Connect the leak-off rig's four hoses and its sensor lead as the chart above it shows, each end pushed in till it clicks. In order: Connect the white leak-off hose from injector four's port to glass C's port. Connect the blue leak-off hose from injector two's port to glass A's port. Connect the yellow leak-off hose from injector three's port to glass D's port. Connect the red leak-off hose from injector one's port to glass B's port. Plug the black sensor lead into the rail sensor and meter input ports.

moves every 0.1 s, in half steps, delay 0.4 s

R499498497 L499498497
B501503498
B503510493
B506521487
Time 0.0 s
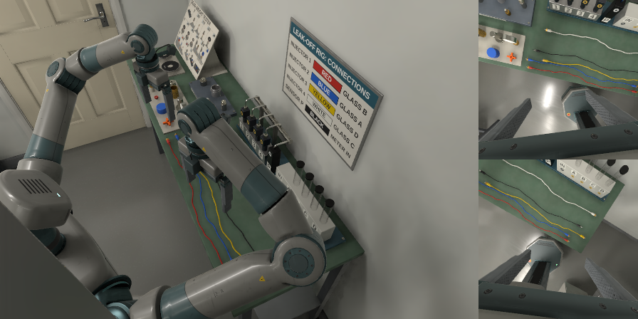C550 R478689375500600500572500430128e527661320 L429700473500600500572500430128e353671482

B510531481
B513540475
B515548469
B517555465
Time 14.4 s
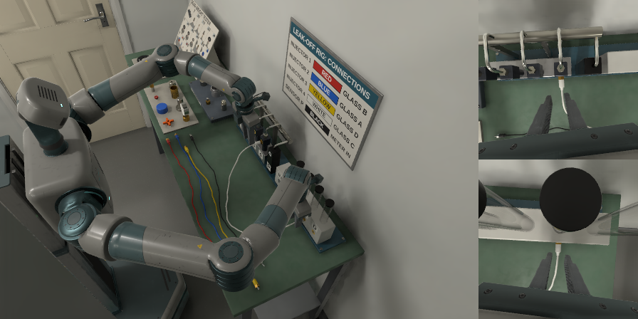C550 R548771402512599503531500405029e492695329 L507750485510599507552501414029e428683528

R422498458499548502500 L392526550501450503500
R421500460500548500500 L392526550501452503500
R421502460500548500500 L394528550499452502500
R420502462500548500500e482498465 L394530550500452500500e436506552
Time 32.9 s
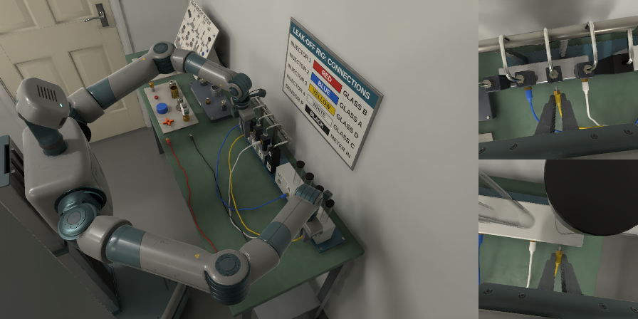C550 R556777389511599505541500409012e491698324 L506758499510599505541500409012e424687537

R505494509 L507498505
R509494510497498501500 L510498506
R513496510 L513498510
R515498510 L513498510
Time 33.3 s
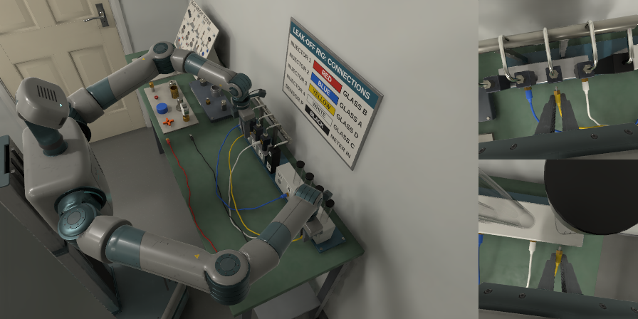C550 R556777389511599505541500409012e491699324 L506758499510599505541500409012e424687537

R515498510 L515496510
R517496511 L517496511
R519496512 L521496513
R521498513 L523498513
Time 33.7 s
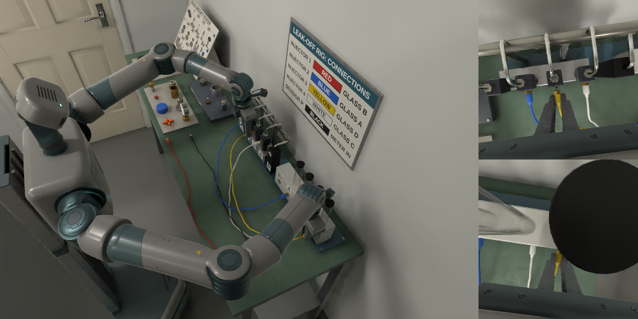C550 R558777391510599504542499409012e492698327 L508758500510599505542500409012e424688536

R523498513 L523498513
R517498511
L517498511
hold
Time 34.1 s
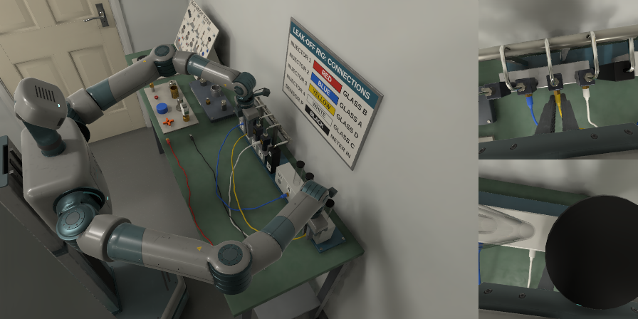C550 R559776391508600503542499409012e493699330 L509758500509599504542500409012e426689534

hold
hold
R510498508 L508498507
R502498505504500495517 L502498505500498494517
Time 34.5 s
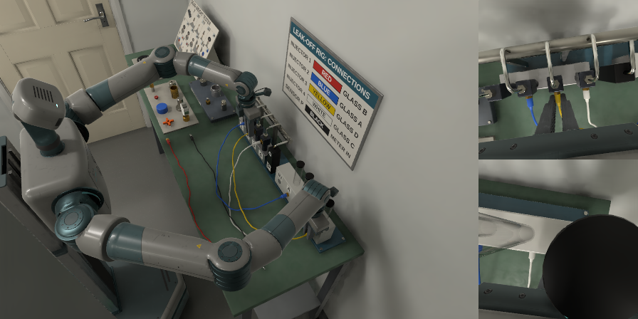C550 R560776392508600503542499409012e494700332 L510758501508600504542500409012e427689532

L500498504
R499498502
hold
R491492496 L490490498
R484482496 L483480495
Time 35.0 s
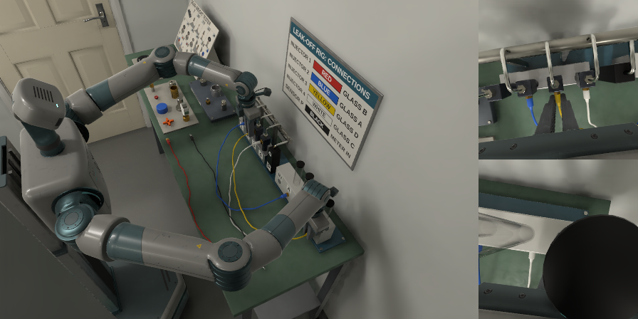C550 R560776392508600503542499409021e494699332 L510758501509599504542500409021e427689533

R477472493498504499500 L471468491500498500500
R462464487498514499500 L449456488500486500500
R445460480500526500500e484474466 L427450488500474500500e468458526
R430464475500536500500 L407462495500464500500e455458538
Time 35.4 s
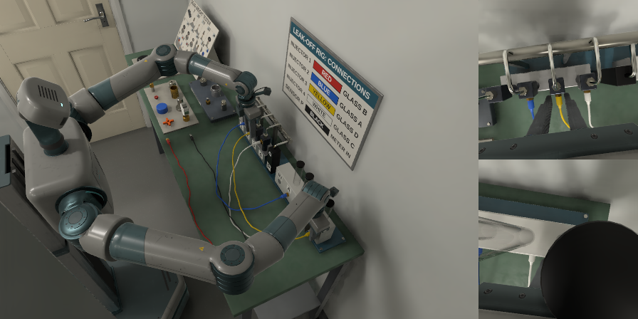C550 R561777392510599505542500409029e493699330 L511758502510599504543500410029e426688535

R419472472500544500500 L396478502500456500500
R411484469500548500500 L390500512500452500500
R409492470500548500500 L389514519499452502500
R409496470500548500500 L388524522499452502500
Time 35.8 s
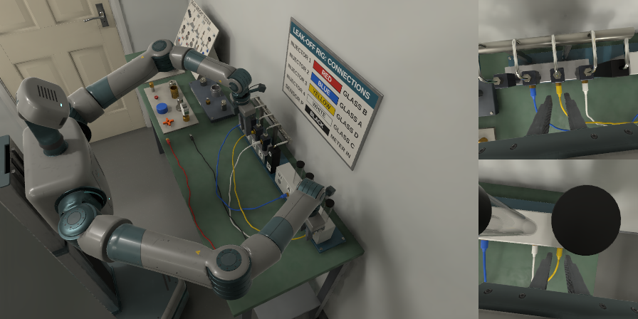C550 R557773391510599504538499408029e491696325 L506753500510599505546500411029e422684538

R407498469499548502500 L388530522501452503500
R406500471499548502500 L388532522501450503500
R406500471497548501500e478498463 L389530520499450502500
R408502472498548499500e477496465 L389530520499450502500
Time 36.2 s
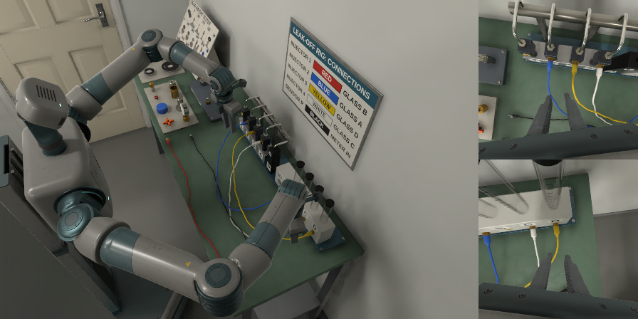C550 R543769385512599501511499401029e486693315 L487750501510599508568499427029e412679546

R408502472500548500500e477496467 L389532520500452500500e443504540
R408502472500548500500 L389534520500452500500e445506536
R409504470500548500500 L391534521499452502500e446508534
R409506470500548500500 L391536521499452502500
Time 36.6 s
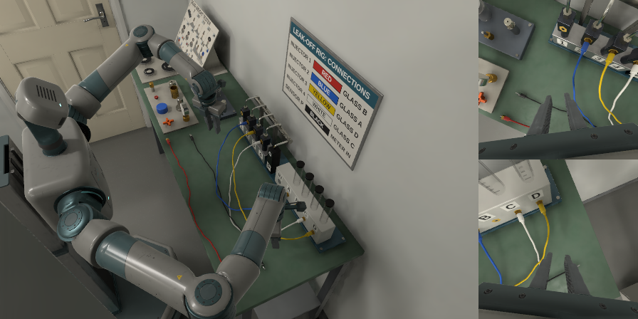C550 R528769380512599497484499401029e481693306 L470755504507599511586500448029e403679554

R409508470499548502500 L393536520499452502500
R409510470499548502500 L393538520500450500500
R409510470499550502500 L394538518502450501500
R414514472500550500500 L398540520501450503500
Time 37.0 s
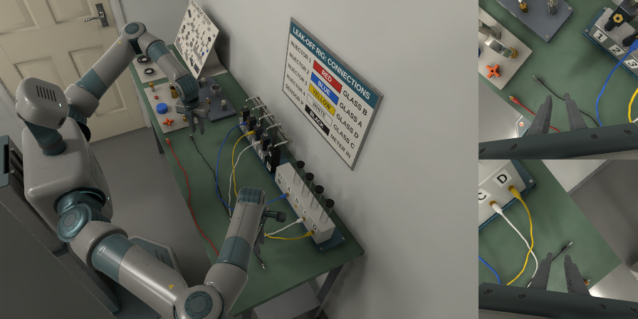C550 R515770376512599494461499408029e477693300 L454760507505599512596499471029e393680561

R422516473498548499500 L403542517501452503500e448522527
R433520478498548499500 L416542516499452502500
R447522481500546500500 L430542513500454500500
R463524485500542500500 L451538509500460500500
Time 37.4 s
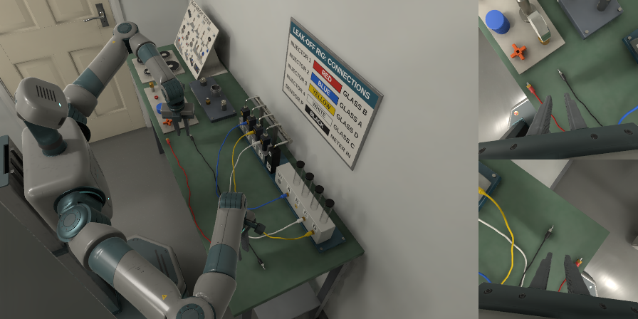C550 R499771371510599491435499424029e473695294 L435767510501599513600499502029e383683567

R477522489500532500500e499504497 L467532506500468500500
R487516495499520502500 L484522502500480500500
R494508498 L491512501
hold
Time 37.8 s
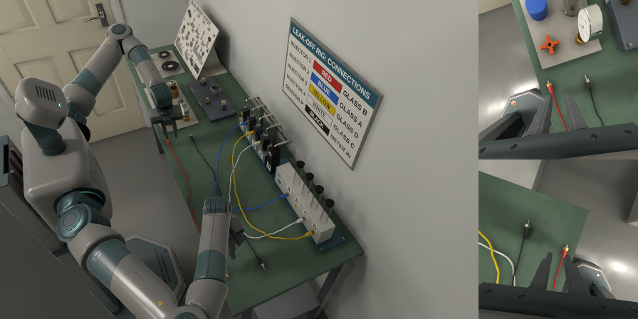C550 R487775367508599488417500445029e471697291 L421774513496599513596500529029e374687571

hold
hold
L497498501
hold
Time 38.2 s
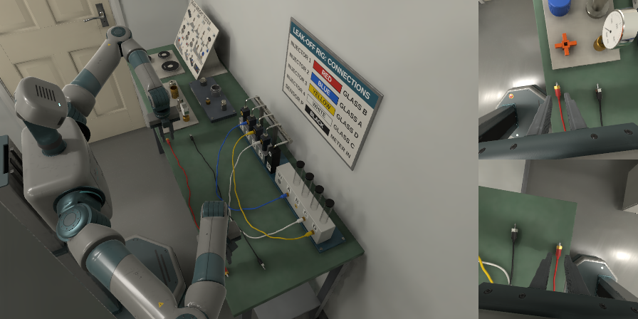C550 R485778365505599487409499458029e471698291 L417779514495599512591500542029e372690572

R498506499501500498497 L497506503500500500497
R500520496501498498500 L498518506
R498534493501496498496 L497530507502500501496
R500540494 L496536509
R500538496 L497534507
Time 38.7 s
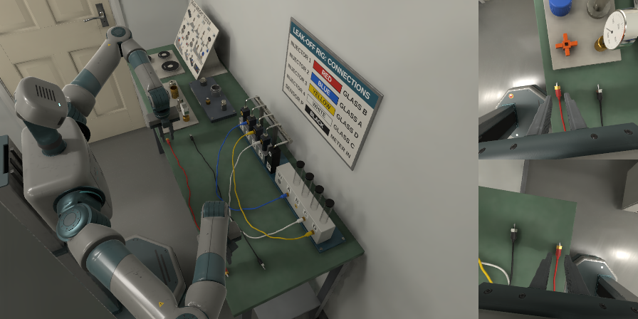C550 R485778365505599487409499458027e471698291 L417779514495599512591500542028e372690572

R501532498 L496528505500500500500
R499522497 L497520503
hold
hold
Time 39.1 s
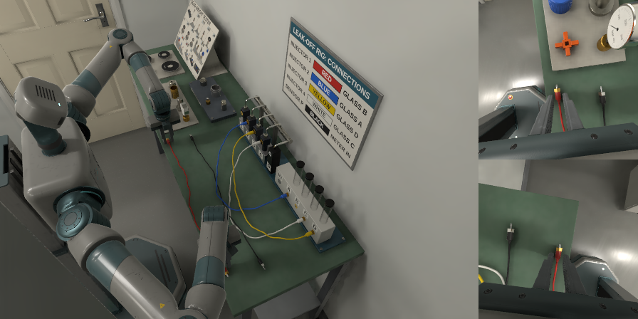C550 R485783365506599487410500457022e470700290 L416784515494599513591500542022e373693573

hold
R497500501500500500497 L498500499500500500497
R497498501500500500507
R497498501500500500481 L498498499500500500481
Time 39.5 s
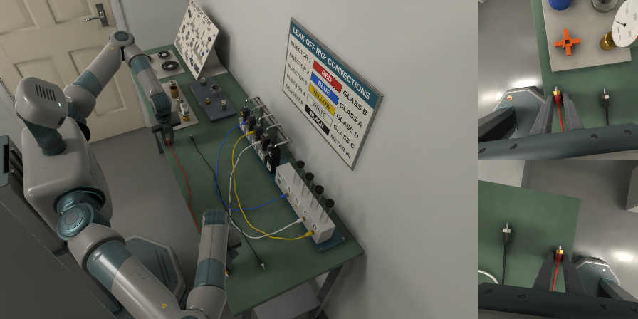C550 R485787364506599487410500456022e471702290 L416787516494599513591500542022e373696573

hold
R498500499
hold
R499492502 L500492500
